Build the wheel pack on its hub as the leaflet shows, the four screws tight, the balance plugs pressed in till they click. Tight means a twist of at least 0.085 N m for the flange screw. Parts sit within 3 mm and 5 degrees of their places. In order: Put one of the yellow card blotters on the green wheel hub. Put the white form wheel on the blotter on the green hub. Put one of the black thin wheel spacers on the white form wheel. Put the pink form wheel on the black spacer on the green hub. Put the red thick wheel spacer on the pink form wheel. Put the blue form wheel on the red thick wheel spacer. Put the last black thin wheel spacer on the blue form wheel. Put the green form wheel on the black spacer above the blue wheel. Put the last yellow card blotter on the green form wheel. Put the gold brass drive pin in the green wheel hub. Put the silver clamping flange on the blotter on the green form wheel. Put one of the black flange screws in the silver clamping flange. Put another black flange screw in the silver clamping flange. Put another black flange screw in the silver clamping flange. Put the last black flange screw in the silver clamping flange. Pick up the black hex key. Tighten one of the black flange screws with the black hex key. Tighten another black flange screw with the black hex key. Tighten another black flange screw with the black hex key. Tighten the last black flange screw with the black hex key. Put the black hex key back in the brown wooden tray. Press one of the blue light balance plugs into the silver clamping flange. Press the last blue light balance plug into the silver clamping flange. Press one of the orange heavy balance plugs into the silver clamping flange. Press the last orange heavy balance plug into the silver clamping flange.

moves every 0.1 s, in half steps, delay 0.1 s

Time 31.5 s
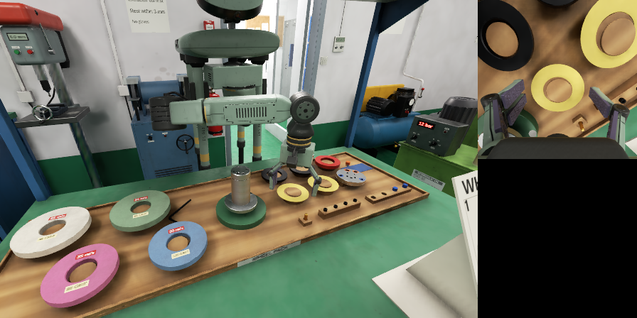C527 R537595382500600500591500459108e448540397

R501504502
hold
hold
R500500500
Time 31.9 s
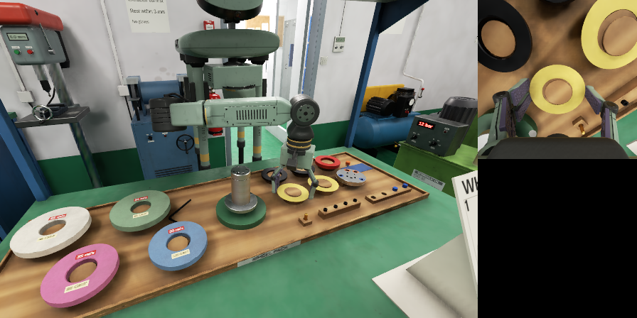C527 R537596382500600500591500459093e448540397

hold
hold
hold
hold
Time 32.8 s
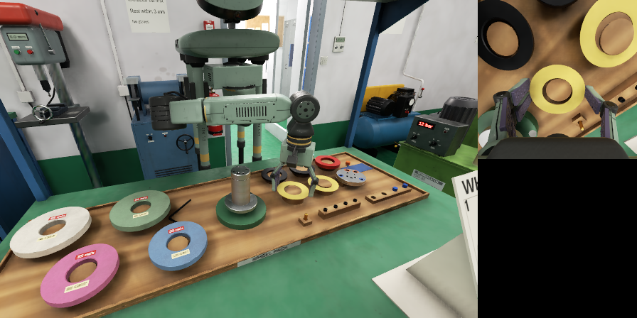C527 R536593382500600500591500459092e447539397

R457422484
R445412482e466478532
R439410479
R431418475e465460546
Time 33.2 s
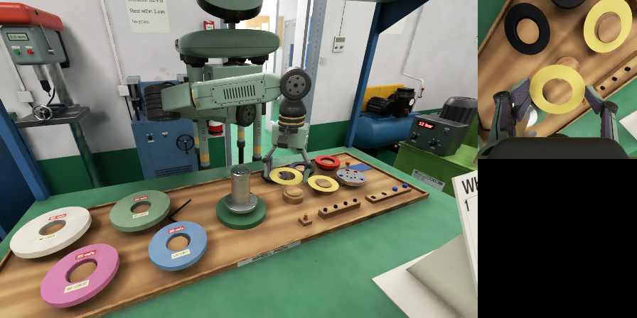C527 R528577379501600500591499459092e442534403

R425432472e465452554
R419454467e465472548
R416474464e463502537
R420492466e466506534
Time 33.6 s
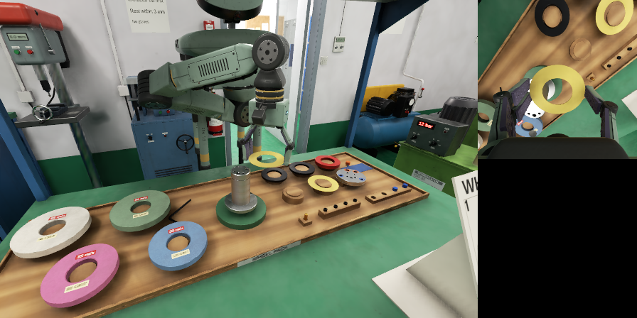C527 R512562373501600500591500459092e435526413

R431502472e470486545
R456506483e482486531
R477508491e490496516
hold
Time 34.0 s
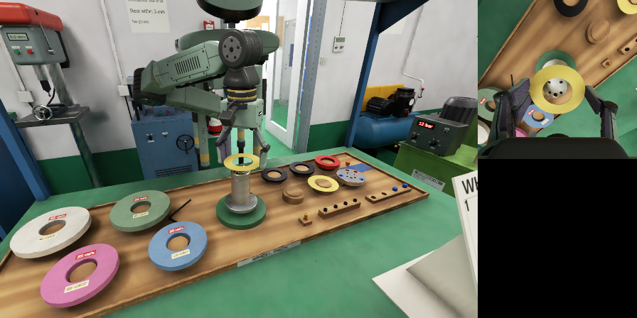C527 R498562367501600500591500459092e429526420

R497504500
hold
hold
hold
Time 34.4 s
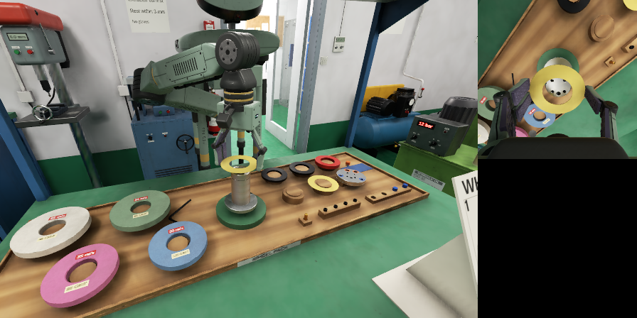C527 R497563367500600500591500459092e429526421

R503506503491500502500
R505512506482500507500
R507514508479500510500
R505514506482500510500
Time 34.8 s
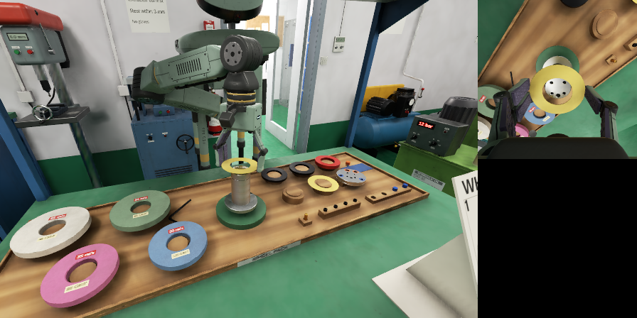C527 R497564368498600494591500459092e428525423

R503514503
R501514502496500501500
R500510500
R500506500
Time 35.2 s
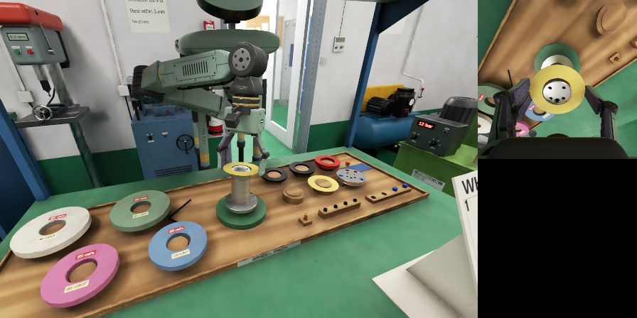C527 R498567368493599485591500459092e427524424

R499504498
R498502494
R496502493
R498500494502500499500
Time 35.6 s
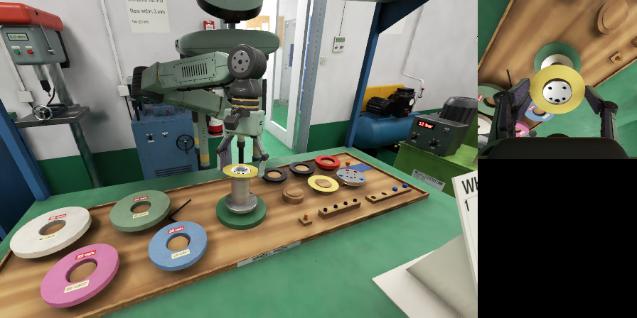C527 R498568368493599485591500459092e427525424

R500502497507500496500
R502504499516500494500
R499504498519500491500
R499506498518500493500
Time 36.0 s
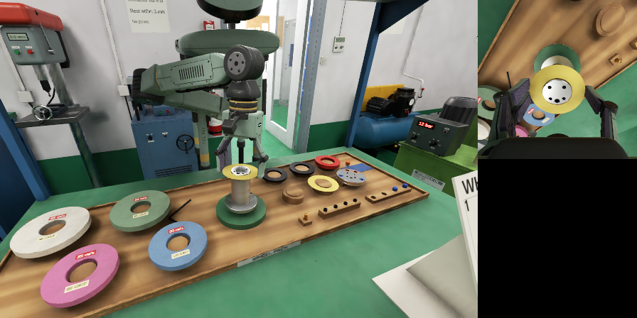C527 R498568367497600493591500459092e427526423

R500508500512500495500
R501510502
hold
hold
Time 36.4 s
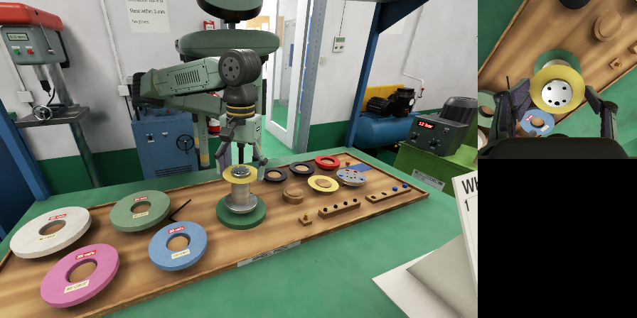C527 R498570367500600500591500459092e428528421

hold
R500508500
R500516500
R500532500
R502544499
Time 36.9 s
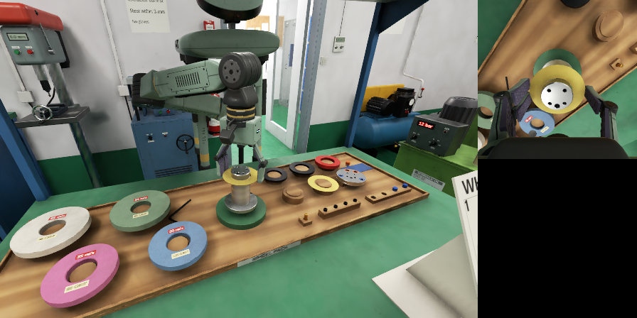C527 R498572367500600500591500459092e427529421

R502554499
R502558499
R502554499
R500548500499500498500
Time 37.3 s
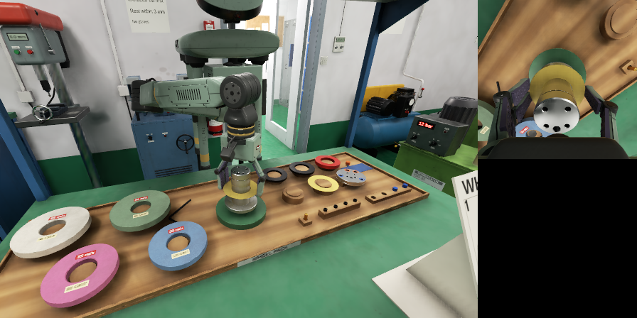C527 R498583367499600501591501459092e426534420

R500534500
R500520500
hold
hold
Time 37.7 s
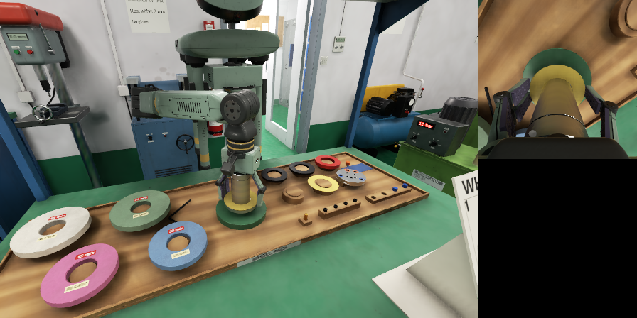C527 R498590367500600500591500459092e425537420

hold
R502500499500500500516
hold
hold
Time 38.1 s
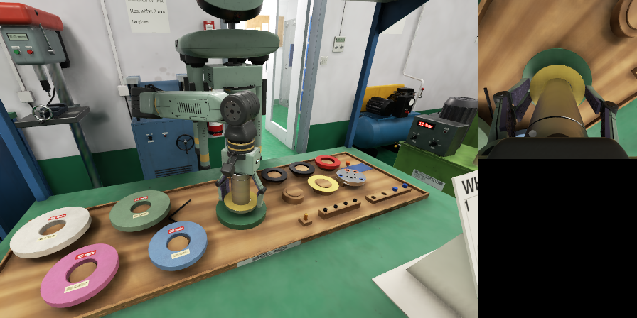C527 R498590367500600500591500459094e425537420

hold
hold
hold
R498492501
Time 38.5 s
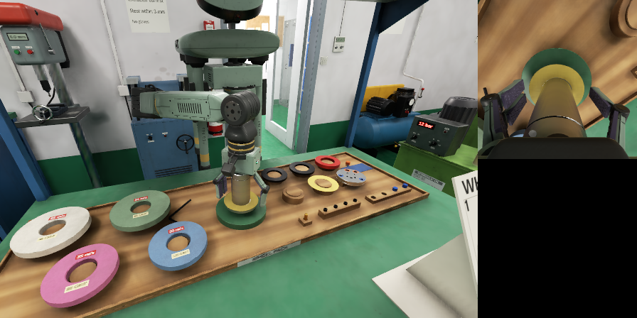C527 R498590367500600500591500459108e425537420

R498480501e500498500
R498458501
R499434498
R500416497
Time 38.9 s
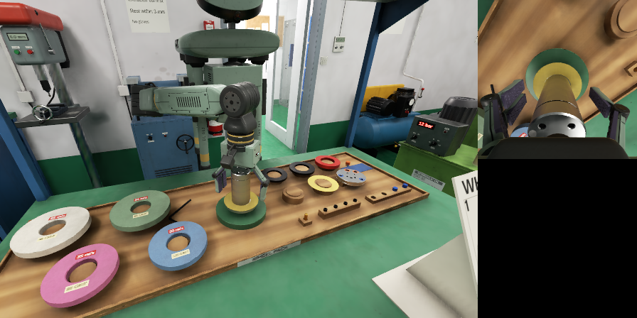C527 R498584367500600500591500459108e425536420

R502408499
R501420502
R501444502
R501470502
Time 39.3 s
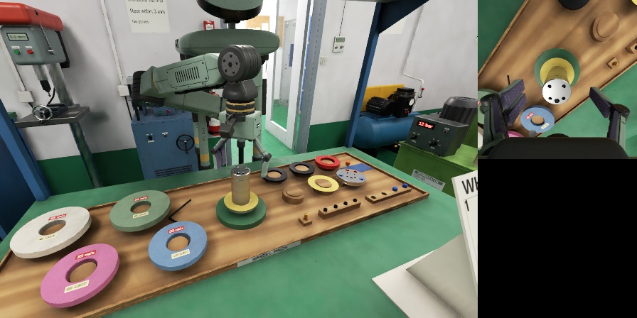C527 R498567367500600500591500459108e428527421

hold
R500498500
hold
hold
B497501500
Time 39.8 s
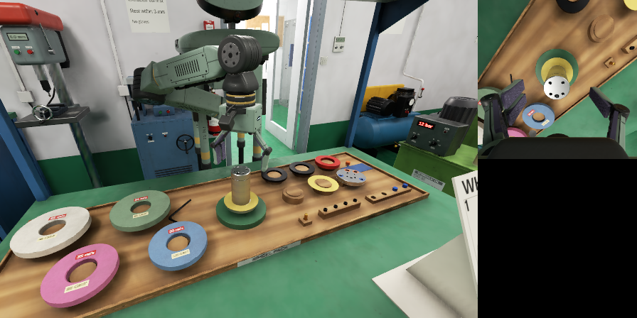C527 R498564367500600500591500459108e429525421

B490503500
B478506500
R500498503 B466509500
B455512500
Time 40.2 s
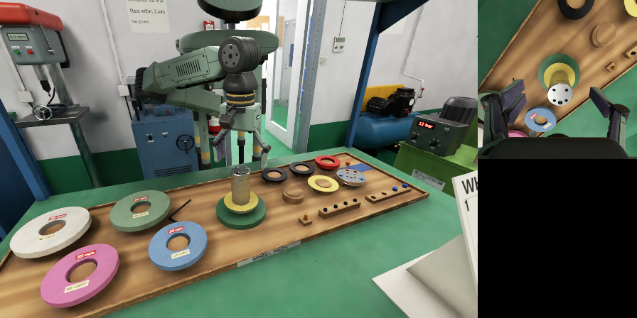C527 R498564373500600500591500459108e429525425

B448515500
B442517500
B438518500
B436518500
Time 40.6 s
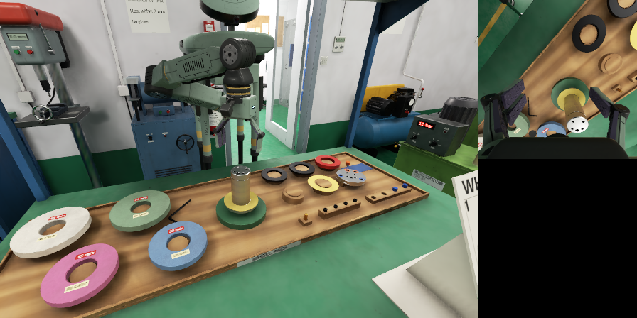C527 R497564397500600500591500459108e427525447

B436517500
B441516500
B445516500
B451514499
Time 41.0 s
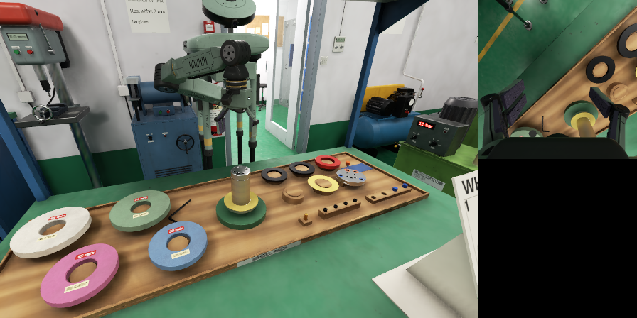C527 R495564424500600500591500459108e426525475

B459511500
B470508500
B482505500
hold
